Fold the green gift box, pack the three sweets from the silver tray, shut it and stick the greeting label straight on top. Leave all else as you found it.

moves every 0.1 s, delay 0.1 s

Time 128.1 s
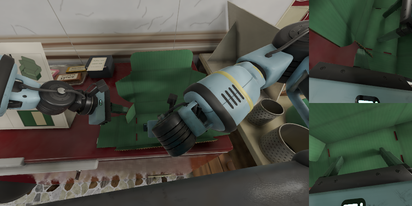C552 R508605301496585553600500508109e576533305 L475594309563571532519525405000e395502262 E492552

L513499498
L514499500
L513500501
L510501502
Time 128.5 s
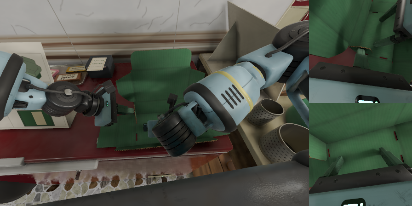C552 R508605301496585553600500508109e576533305 L481594308563571532519525405000e399500264 E492552

L507501502
L505500502
hold
hold
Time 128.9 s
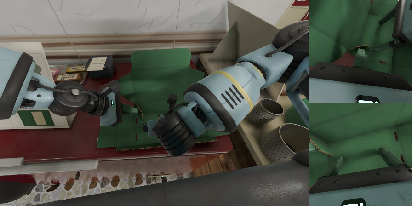C552 R508605301496585553600500508109e576533305 L483594308563571532519525405000e401500266 E492552

L500501501
hold
hold
L501502501
L502503501
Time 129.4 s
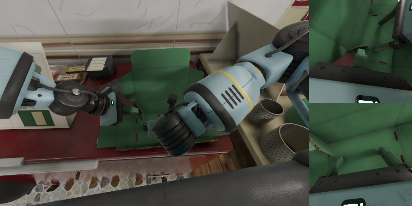C552 R508605301496585553600500508109e576533305 L483594308563571532519525405000e401500266 E492552

L504504501
L504503502
L504503503
L505502503
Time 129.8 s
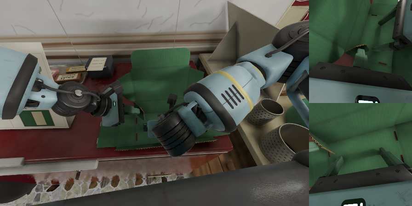C552 R508605301496585553600500508109e576533305 L485594309563571532519525405000e402501267 E492552

L505502503
L505502504
L504502504
L504502504
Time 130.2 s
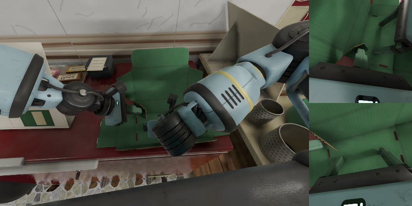C552 R508605301496585553600500508109e576533305 L487595310563571531519525405000e404502268 E492552

L504502504
L503502504
hold
L501501502
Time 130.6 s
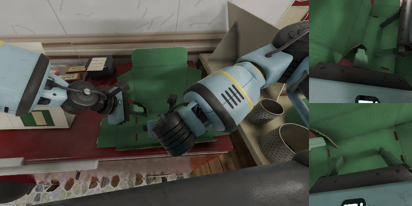C552 R508605301496585553600500508109e575533305 L488596311563571532519525405000e405502269 E492552

L501501501
hold
hold
hold
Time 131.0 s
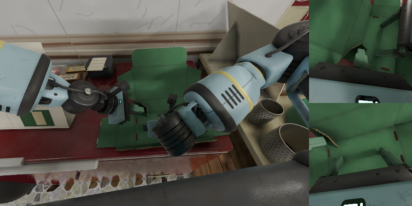C552 R508605301496585553600500508109e576533305 L488596311563571532519525405000e405502269 E492552

L500501502
L500501503
L501501504
L501501505
L501501505
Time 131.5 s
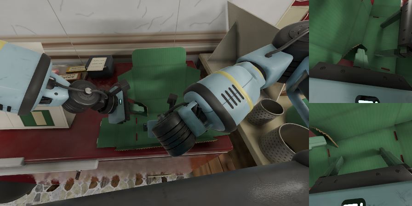C552 R508605301496585553600500508109e576533305 L488596312563571531519525405000e406503270 E492552

L502502505
L502502505
L502502505500501500500
L502502505
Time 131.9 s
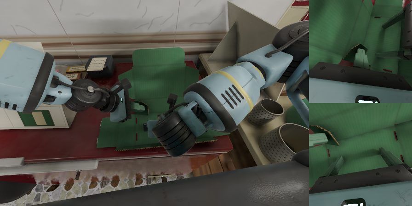C552 R508605301496585553600500508109e576533305 L489596313563571531519525405000e406503271 E492552

hold
L501501502
hold
hold
hold
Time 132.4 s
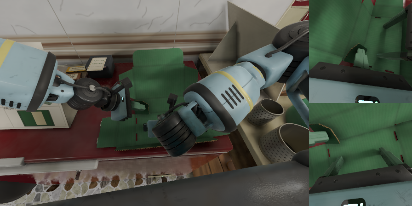C552 R508605301496585553600500508109e576533305 L489596314564571531518525405000e407504271 E492552

L498499498
L495497494499500500500
L491495490498500500500
L488494487497500499500
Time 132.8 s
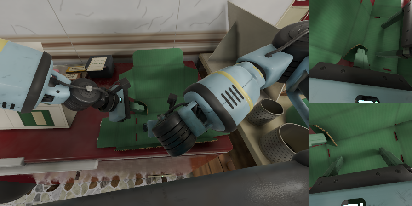C552 R508605301496585553600500508109e575533305 L487595311564571530518524405000e404502269 E492552

L483495487495501499500
L478496488494503499500
L476495484493503498500
L478495477492503498500
